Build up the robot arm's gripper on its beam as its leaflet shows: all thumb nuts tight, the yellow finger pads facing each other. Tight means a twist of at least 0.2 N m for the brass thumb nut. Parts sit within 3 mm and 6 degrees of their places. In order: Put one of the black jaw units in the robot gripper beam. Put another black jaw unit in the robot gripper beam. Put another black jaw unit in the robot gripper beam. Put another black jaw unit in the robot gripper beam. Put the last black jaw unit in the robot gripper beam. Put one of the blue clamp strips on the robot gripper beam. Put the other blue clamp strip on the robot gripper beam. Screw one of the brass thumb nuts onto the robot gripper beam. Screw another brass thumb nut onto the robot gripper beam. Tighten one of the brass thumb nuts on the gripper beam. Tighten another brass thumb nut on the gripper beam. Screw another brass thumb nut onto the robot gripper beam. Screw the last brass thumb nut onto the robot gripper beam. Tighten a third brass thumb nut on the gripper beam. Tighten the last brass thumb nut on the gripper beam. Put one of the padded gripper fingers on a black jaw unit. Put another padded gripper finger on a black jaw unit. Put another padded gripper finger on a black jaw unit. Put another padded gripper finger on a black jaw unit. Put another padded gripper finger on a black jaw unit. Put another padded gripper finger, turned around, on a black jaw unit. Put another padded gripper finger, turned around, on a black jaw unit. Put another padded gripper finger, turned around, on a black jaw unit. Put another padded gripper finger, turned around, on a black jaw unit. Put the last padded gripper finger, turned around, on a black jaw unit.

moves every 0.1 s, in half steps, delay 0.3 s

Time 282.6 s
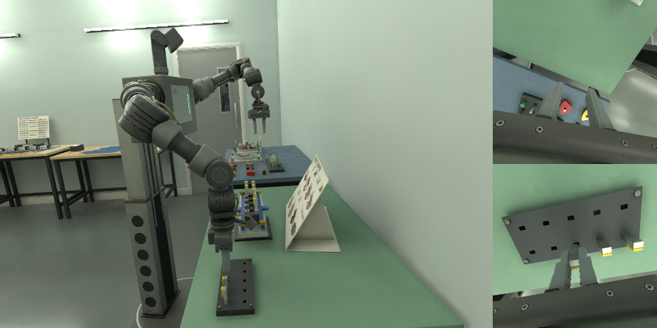C513 R479619437500600500506500400013e434508436 L517549638500600500402500480036e500457692

R519444605501398502500
R519452605500396500500
R517458605500398500500e557472525
R517462605500398500500e566472533
R517466605501398502500e572476540
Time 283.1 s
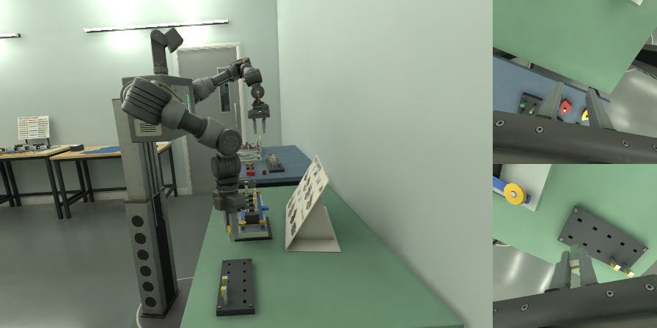C513 R483601460500600500573500432013e438498436 L517549638500600500402500480036e500457692

R520470607501398502500e576478547
R519472605500400500500e575480554
R519474605500400500500e575480558
R517480603500400500500e575480566
R517482603501400502500
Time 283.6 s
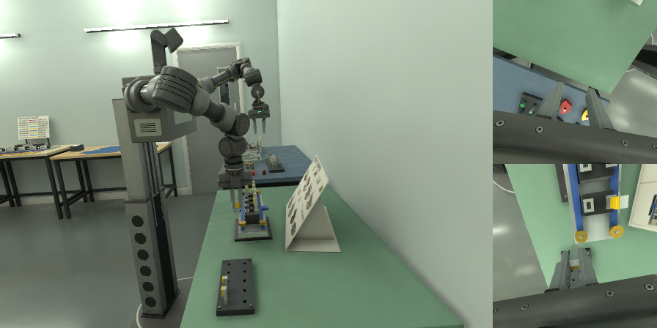C513 R488592487500600500598500518013e455491445 L517549638500600500402500480036e500457692

R519484605501398502500
R518490601500402500500
R516498593502410499500
R513506577502426499500e544498567
R508516550502450499500
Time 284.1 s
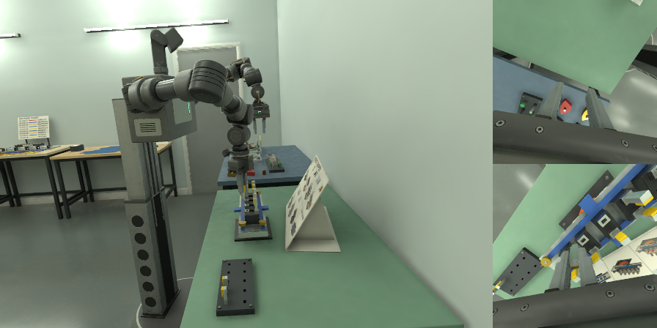C513 R493587515500600499546501589013e474487464 L517549638500600500402500480036e500457692

R505520524500474500500
R500518508
R501512502
R499510498
R499508498
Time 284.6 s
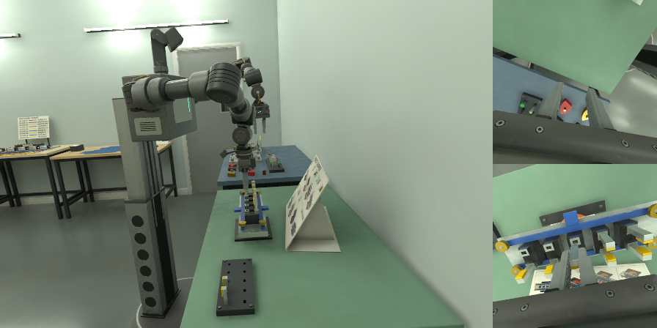C513 R495590529500600500499500600013e484488479 L517549638500600500402500480036e501457692

hold
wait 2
R500500500
R501504502502500499500
R501508502
R500510500
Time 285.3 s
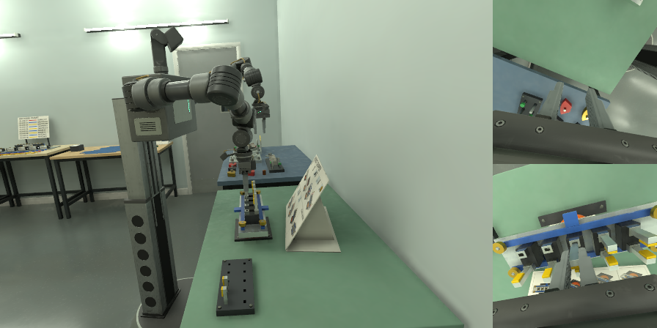C513 R495592529500600500499500600013e485490479 L517549638500600500402500480036e500457692

R500510500
R500510500
R500510500
R500512500
R500512500
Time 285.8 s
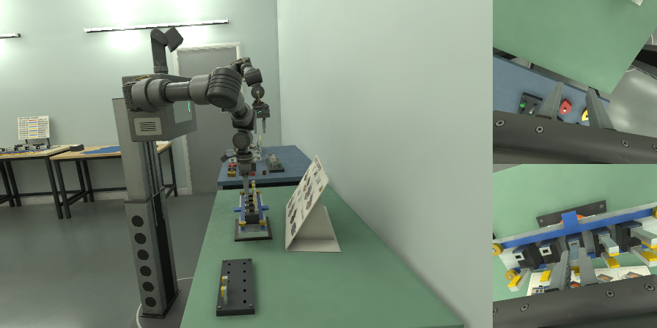C513 R495594529500600500499500600013e485491479 L517549638500600500402500480036e500457692

R500510500
R500508500
hold
hold
hold
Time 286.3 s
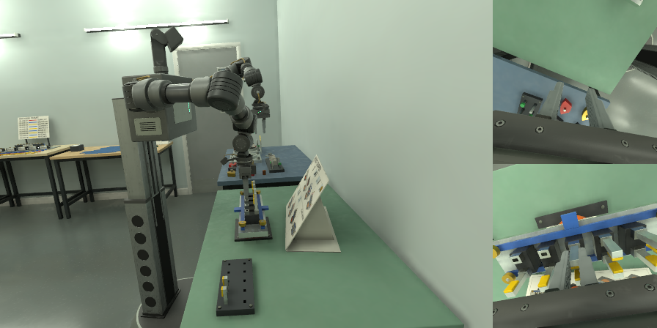C513 R495597529500600501499499600013e485494479 L517549638500600500402500480036e500457692

R500500500
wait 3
R500500500500500500514
R500500500500500500513
hold
hold
R500500500
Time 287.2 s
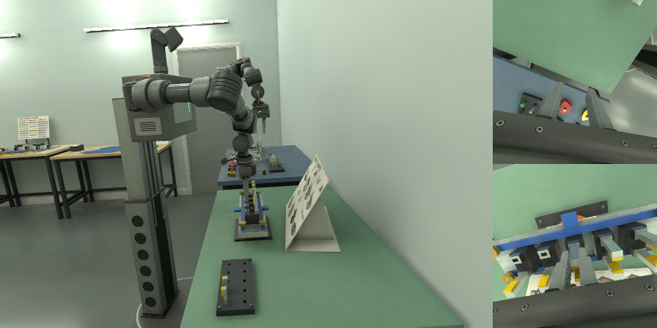C513 R495597529500600500499500600014e485494479 L517549638500600500402500480036e500457692

R500488500
R500470500
R498438494500506500500
R498406486500514500500
R494396462500532500500
R489410432500556500500e450430439
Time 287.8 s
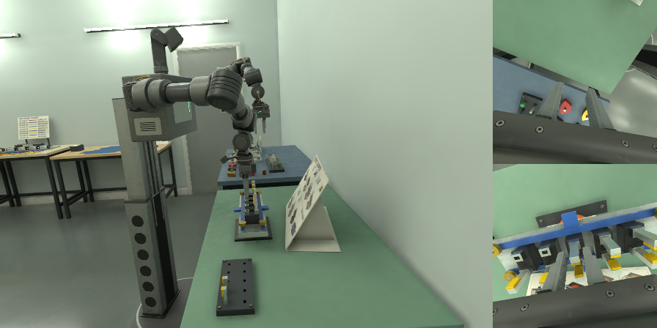C513 R496595529500600500499500600026e485492479 L517549638500600500402500480036e500457692

R484440407500578500500
R482466391500592500500
R481492383501600502500
R481508383499602502500
R480522385499600502500e423520432
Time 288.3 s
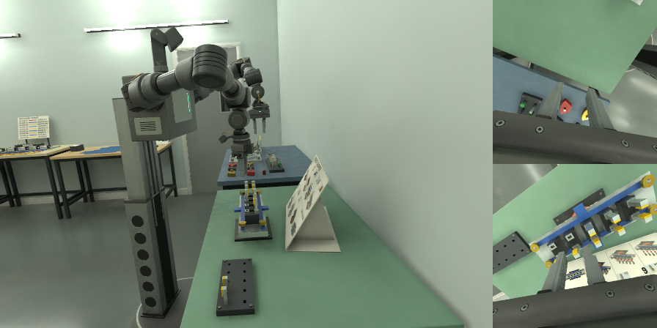C513 R494573516501600500537499593026e474475465 L517549638500600500402500480036e501456692

R481530387498598501500e422526439
R483536386500600500500e422530445
R482544385500600500500e424534451
R481550383500600500500e431538461
R482556385498598501500e439536467
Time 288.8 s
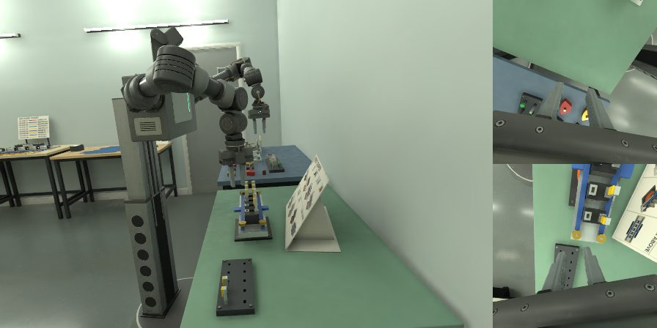C513 R489575486500600500596500528026e453479445 L517549638500600500402500480036e501457692

R480562385498600501500e447540475
R483568386498600501500e459540480
R483576388499598498500e468540488
R484582390499594498500
R484588400498586501500
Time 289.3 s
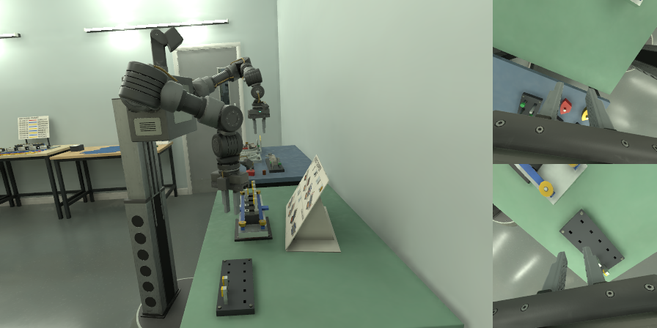C513 R484589456499600500581501442026e436489435 L517549638500600500402500480036e500456692

R486596413498576501500
R494592441499552498500
R498582471499528498500
R502564493
R502546501
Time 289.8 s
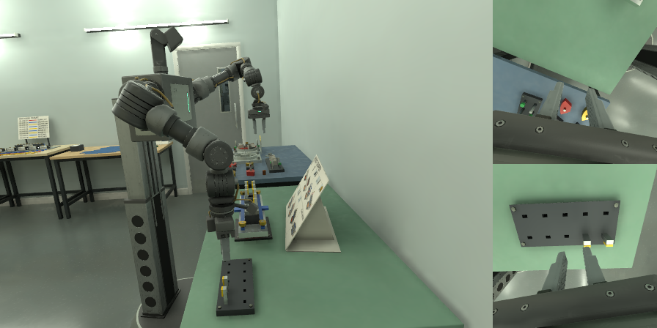C513 R479611429499600500513501401026e433502435 L517549638500600500402500480036e500457692

R503528503
R501512502
hold
hold
R501500502500500500474
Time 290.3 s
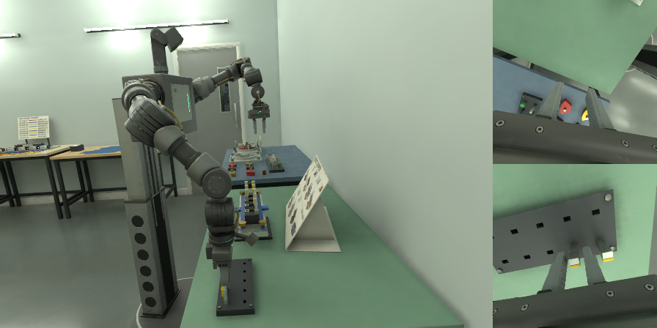C513 R479626424499600500501500400026e437512438 L517549638500600500402500480036e500457692

hold
hold
hold
hold
hold
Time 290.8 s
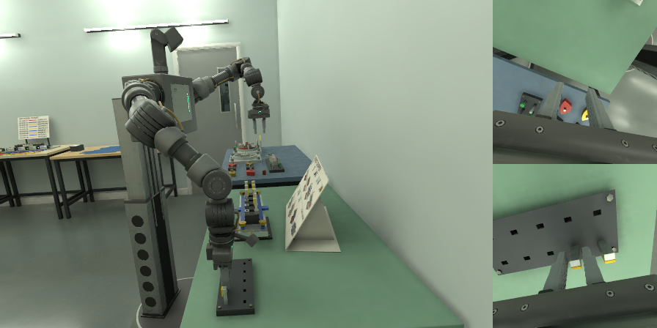C513 R479626425500600500501500400017e437512438 L517549638500600500402500480036e500457692

R500494500
R500478500
R502456506500494500500e489464489
R503432526500474500500e483446484
R508418550500450500500
R513420575500426500500
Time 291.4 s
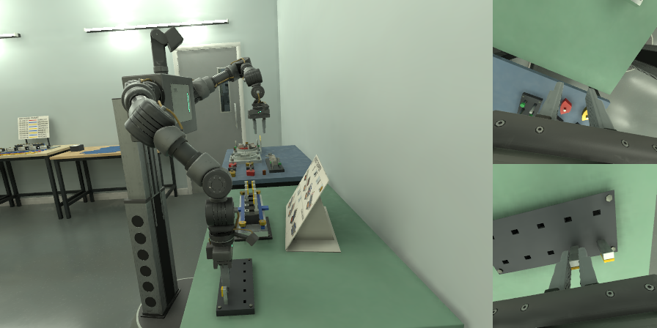C513 R479625425500600500501500400013e437511438 L517549638500600500402500480036e500457692

R516430593500408500500
R518442601501400502500
R521450602501398502500
R520456600500398500500
R519460603500398500500
